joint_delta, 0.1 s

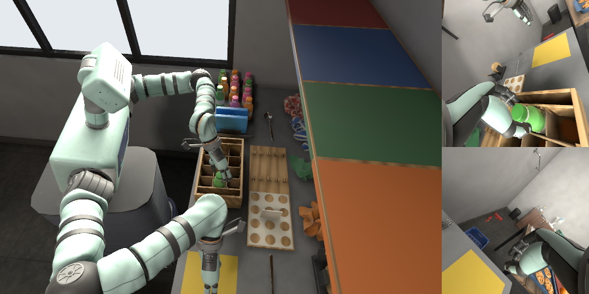R joints 152 94 -137 120 -150 137 -92, 441 -444 941, -2 -13 -99, -14 -98 13, 11, tips 13 27 105, 18 51 105, 3 52 105. L joints 103 34 -65 107 91 -83 69, 479 -99 909, 0 0 -100, -60 80 0, 42, tips 13 -12 104, 18 -67 105, 3 -67 105. Torso joints 127. Base. Camera 449 -569 1645, 5 63 -77, 100 -6 1

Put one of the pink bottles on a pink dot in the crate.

R500500500500500500500499t500500500i500500499 L517506508497525493498501t500500500i500500500m500500500 B500500500
